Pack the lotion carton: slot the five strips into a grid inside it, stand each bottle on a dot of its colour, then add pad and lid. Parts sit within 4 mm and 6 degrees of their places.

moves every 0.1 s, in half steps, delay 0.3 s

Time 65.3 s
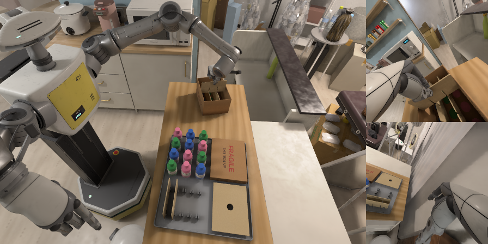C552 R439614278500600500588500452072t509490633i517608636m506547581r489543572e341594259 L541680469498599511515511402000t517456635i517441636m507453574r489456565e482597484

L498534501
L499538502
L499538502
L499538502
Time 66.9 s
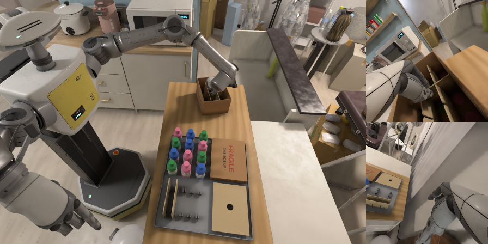C552 R439614278500600500588500452072t509490633i517608636m506547581r489543572e341594259 L542701469498599511515511402000t517457635i517439636m507453574r489456566e486609481

Li499498500m500500502r500501504
Li500501500m500500502r500501504
Lm500500502
Lm500500502
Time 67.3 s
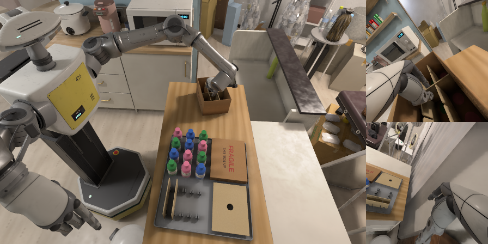C552 R439614278500600500588500452072t509490633i517608636m506547581r489543572e341594259 L541701469498599511515511402004t516464635i517434636m507453576r489456568e486609481

Lm500500502r500500501
Lm500500502
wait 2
L496486501
L496468501e498480494
L499440502
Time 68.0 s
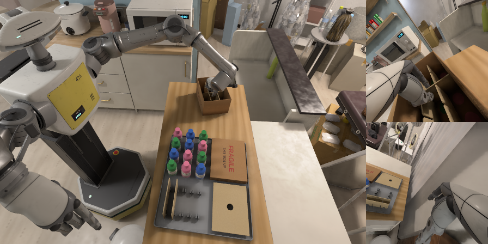C552 R439614278500600500588500452072t509490633i517608636m506547581r489543572e341594259 L542701469498599511515511402004t516464635i517435636m507453580r489457571e486609481

L498420499
L490418480500504500500
L482432459500512500500
L477460434500524500500
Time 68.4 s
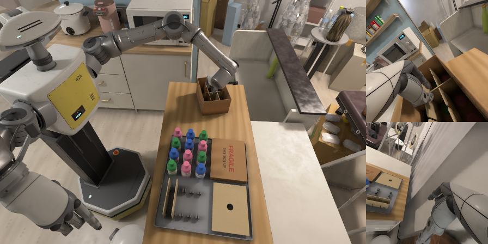C552 R439614279500600500588500452072t509490633i517608636m506547581r489543572e341594259 L542694469498599511515511402004t516464635i517435636m507453580r489457571e485604482

L472486416501532502500
L467498407501534502500
L466500402500536500500
L465500400500536500500
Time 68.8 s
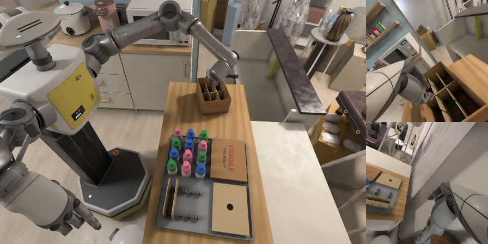C552 R439614279500600500588500452072t509490633i517608636m506547581r489543572e341594259 L538680461500599510506510401004t516464635i517435636m507453580r489457571e483595481

L463500400498536501500e504488441
L464500402498536501500e501486439
L466500402498536501500
L466498402498536501500
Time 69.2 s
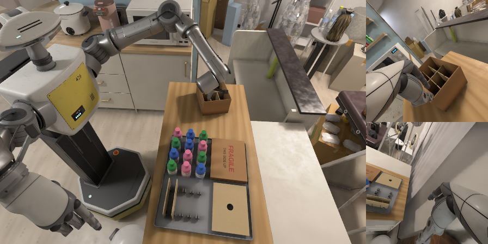C552 R439614278500600500588500452072t509490633i517608636m506547581r489543572e341594259 L532680442502599511482511402004t516464635i517435636m507453580r489457571e483592472

L464500402500536500500
L466500404500536500500
L466500404498536501500
L466500402498536501500
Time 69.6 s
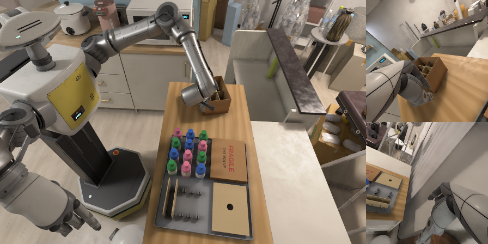C552 R439614278500600500588500452072t509490633i517608636m506547581r489543572e341594259 L524680417505599510453511413004t516464635i517435636m507453580r489457571e483589459

L464500402498536501500
L464498404498536499500
L466498404498536499500
L466498404498536501500
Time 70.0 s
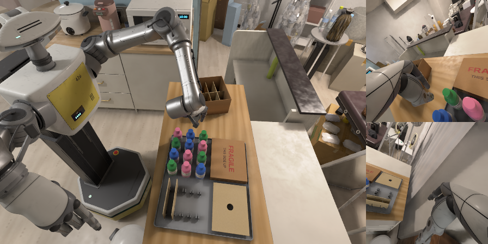C552 R439614278500600500588500452072t509490633i517608636m506547581r489543572e341594259 L516680394507599508431511429004t516464635i517435636m507453580r489457571e482589445

L466500404498536501500e482506437
L466500402498536499500e478504438
L466498402498538499500
L466498404498538501500
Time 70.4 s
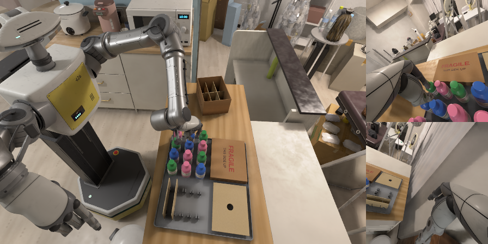C552 R439614278500600500588500452072t509490633i517608636m506547581r489543572e341594259 L509680372509599506414511450004t516464635i517435636m507453580r489457571e479589431

L466498404498536501500
L467498406498536499500
L467500406498536499500
L471506415498536499500
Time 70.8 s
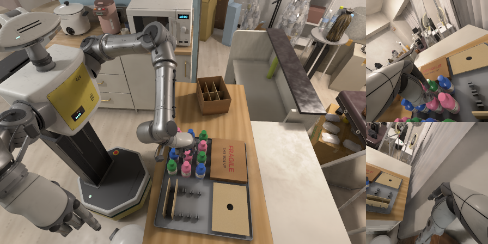C552 R439614278500600500588500452072t509490633i517608636m506547581r489543572e341594259 L501681350510599503403510476004t516464635i517435636m507453580r489457571e474590418

L475516426498532499500
L477534436496520501500
L482548443
L487544462
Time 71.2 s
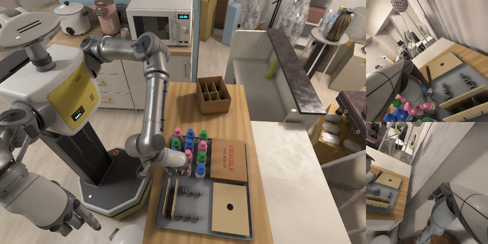C552 R439614278500600500588500452072t509490633i517608636m506547581r489543572e342594259 L494682329511599501401511503004t516464635i517435636m507453580r489457571e469594407

L493530481
L499514496
hold
hold
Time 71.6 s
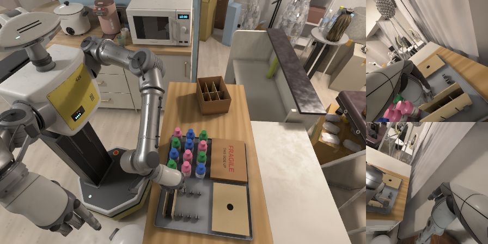C552 R439614278500600500588500452072t509490633i517608636m506547581r489543572e342594259 L490690316510600499401510512004t516464635i517435636m507453580r489457571e465603398

hold
hold
hold
L499504502
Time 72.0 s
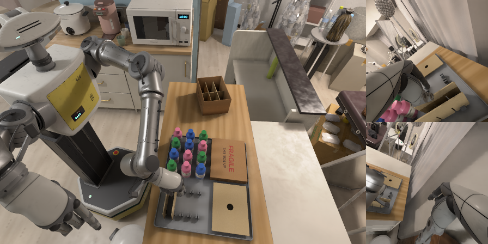C552 R439614279500600500588500452072t509490633i517608636m506547581r489543572e342594259 L490692315510599498401510512004t516464635i517435636m507453580r489457571e465605397

L497512503
L497522505
L497528505
L497524503
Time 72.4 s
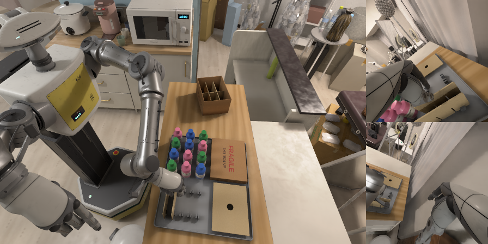C552 R439614278500600500588500452072t509490633i517608636m506547581r489543572e342594259 L490693315510599498401510512004t516464635i517435636m507453580r489457571e465605397

L499516502
hold
L499500504
Lt500497500i500502500
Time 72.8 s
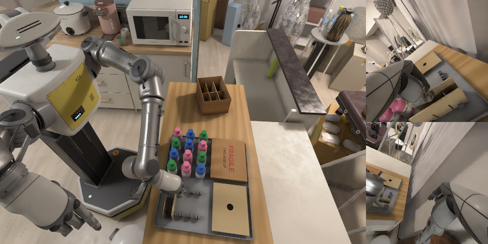C552 R439614278500600500588500452072t509490633i517608636m506547581r489543572e342594259 L490699315510599499401510512004t516464635i517435636m507453580r489457571e465608396

Lt501494500i500505500
Lt501494500i501505500
Lt501494500i501506500
Lt501494500i501506500
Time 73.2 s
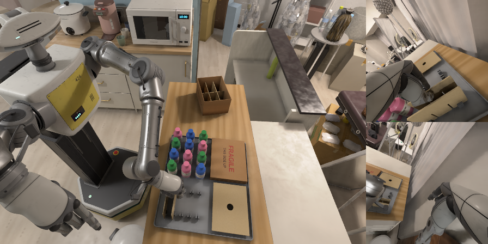C552 R439614278500600500588500452072t509490633i517608636m506547581r489543572e342594259 L490700316510599498401510512004t516464635i517435636m507453580r489457571e465609396

Lt500498499i500504499
Lt501495498i501506498m500500498r500499498
Lm500500497r500500497
Lt501492498i501506498m500500496r500500497
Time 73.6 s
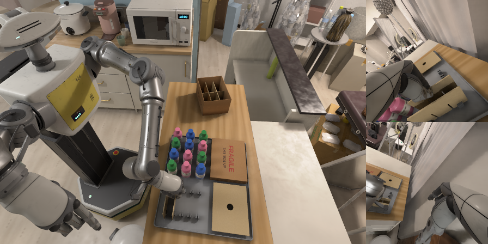C552 R439614278500600500588500452072t509490633i517608636m506547581r489543572e342594259 L490700316510599498401510512000t517457635i518441637m507453580r489457571e465609396

Lt501492498m500500497r500500497
Lt501493498m500500497r500500497
hold
Lt501493498m500500497r500499498
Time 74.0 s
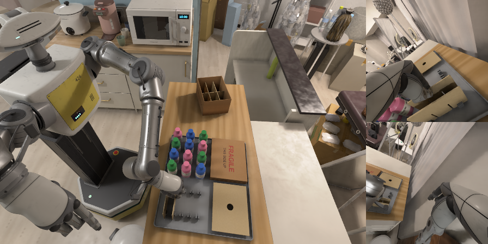C552 R439614278500600500588500452072t509490633i517608636m506547581r489543572e342594259 L490700316510599498401510512000t517457635i518442636m507453576r489457568e465609396

hold
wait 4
L499484504
L499464504
L497438503
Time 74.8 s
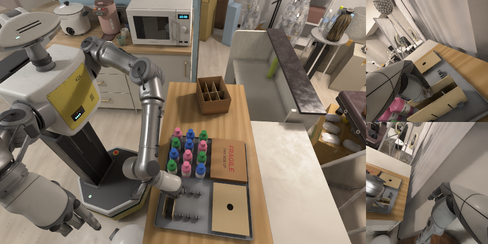C552 R439614278500600500588500452072t509490633i517608636m506547581r489543572e342594259 L490700316510599498401510512000t517457635i518442636m507453572r489455565e465609396

L497416503
L499400502
L500394506
L504404530502496499500
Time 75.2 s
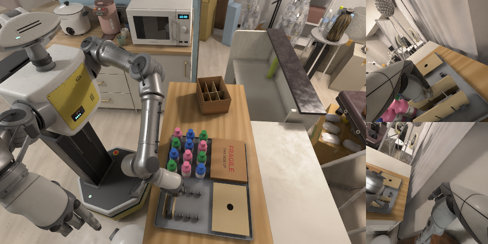C552 R439614278500600500588500452072t509490633i517608636m506547581r489543572e342594259 L490693316510599498401510512000t517457635i518442636m507453572r489455565e465604397

L514422556502490499500
L521454579500480500500
L525484595500474500500
L529500602501472502500
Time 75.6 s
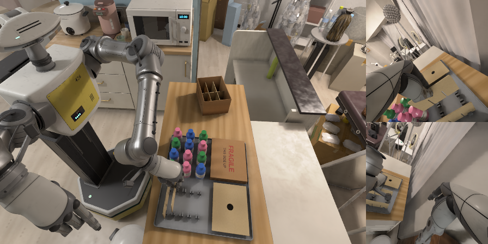C552 R439614278500600500588500452072t509490633i517608636m506547581r489543572e342594259 L490671318511599499401511510000t517457635i518442636m507453572r489455565e465591403

L530502606502472501500
L529502608502472501500
L528500606502474499500
L529502608502474499500
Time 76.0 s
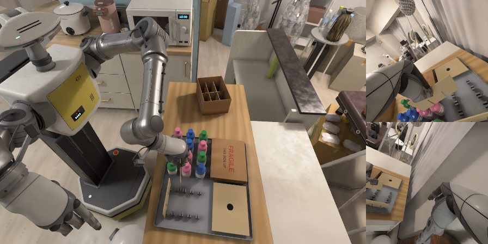C552 R439614278500600500588500452072t509490633i517608636m506547581r489543572e342594259 L496665337511599499401511494000t517457635i518442636m507453572r489455565e469583416

L529502608502472501500t500493498i501507498
L529502608501472502500t500493498
L531502608501474502500t500494498e512492563
L531502610502474501500t500493498
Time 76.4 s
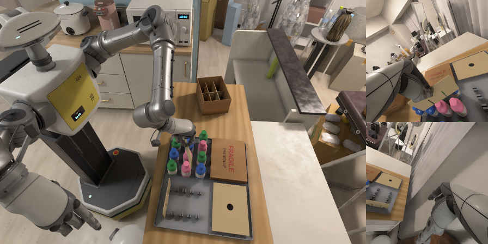C552 R439614278500600500588500452072t509490633i517608636m506547581r489543572e341594259 L503665359511599502404511474000t517457635i518442636m507453572r489455565e474580431

L529500608502472499500t500493498
L529502608502472499500t500493498
L529502608502472499500t500493498
L529502608502472501500t500493498
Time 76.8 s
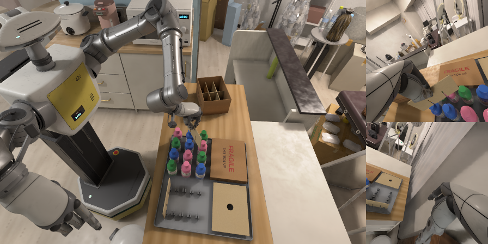C552 R439614278500600500588500452072t509490633i517608636m506547581r489543572e341593259 L510666382510599504411510456000t517457635i518442636m507453572r489455565e477578446

L528500606501474502500t500493498
L528500606500474500500t500493498
L529500608502474499500t500493498e494506560
L530500606502474499500t500493498e491504557
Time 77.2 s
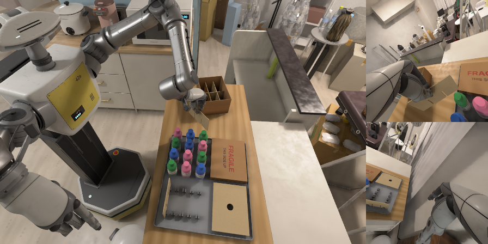C552 R439614278500600500588500452072t509490633i517608636m506547581r489543572e341594259 L516666405509599506422510439000t517457635i518442636m507453572r489455565e478578462

L530500606502474499500t500493498e491508557
L528500606500474500500t500493498e489510557
L528500606500474500500t500493498
L528500606502474499500t499493498
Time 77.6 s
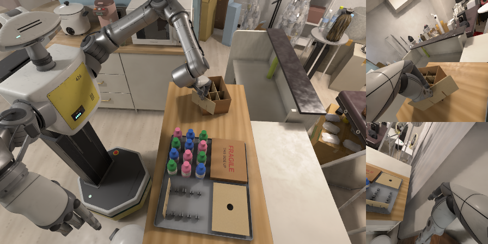C552 R439614278500600500588500452072t509490633i517608636m506547581r489543572e341594259 L523666428507599507435510425000t517457635i518442636m507453572r489455565e476578477

L528500604502474499500t499493498
L528500606500474500500t499493498
L528498604500474500500t499493498
L526500597502476499500t499493498
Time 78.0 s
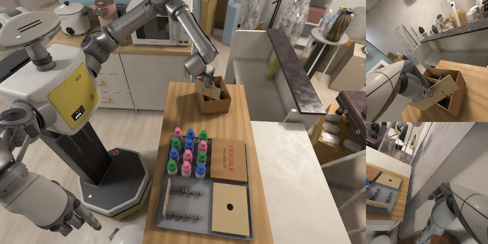C552 R439614278500600500588500452072t509490633i517608636m506547581r489543572e341594259 L529666448505600508449510414000t517457635i518442636m507453572r489455565e474581490

L523500587501478498500t499493498e493510521
L516498564501484498500t499493498
L510498541502490499500t499493498
L504498520t499493498
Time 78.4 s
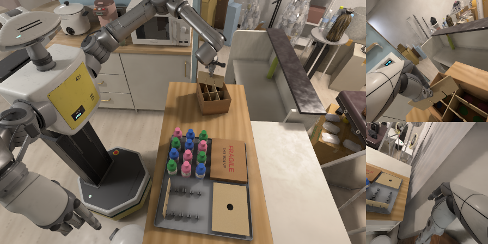C552 R439614279500600500588500452072t509490633i517608636m506547581r489543572e341594259 L536667471503600509467510406000t517457635i518442636m507453572r489455565e471584500

L500498506t499493498
L498498501499500498500t499493498
Lt499493498
L498500501t499493498
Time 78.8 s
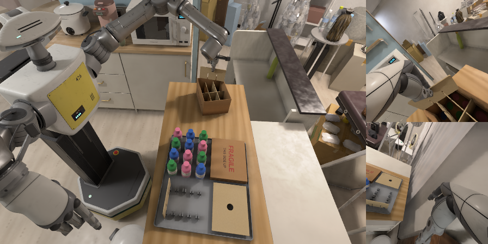C552 R439614279500600500588500452072t509490633i517608636m506547581r489543572e341594259 L540667483502599510477510403000t517457635i518442636m507453572r489455565e470585503

L499512498t499493498
L501524496498498501500t499493498
L499530498498492501500t499493498
L500530500498486501500t499493498
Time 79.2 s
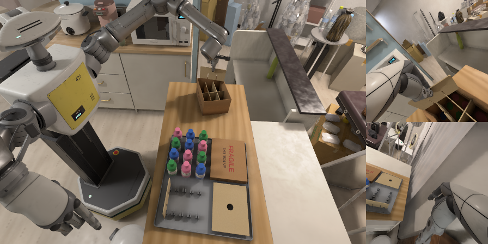C552 R439614279500600500588500452072t509490633i517608636m506547581r489543572e341594259 L540667483503599510477510403000t517457635i518442636m507453572r489455565e470585503

L498526501498476501500t499493498
L498518501500466500500t499493498
L498514501500464500500t499493498
L498512501500466500500t499493498
